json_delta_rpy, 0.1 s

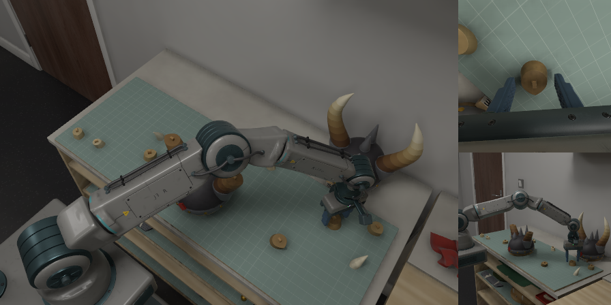R 617 -388 47, 0 0 -100, -86 51 0, 57. Base. Camera 9 -441 1042, 49 34 -80, 59 -80 2

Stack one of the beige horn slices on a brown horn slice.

{"arm": {"position": {"x": -0.1, "y": -0.1, "z": -3.8}, "grip": 0.46}}
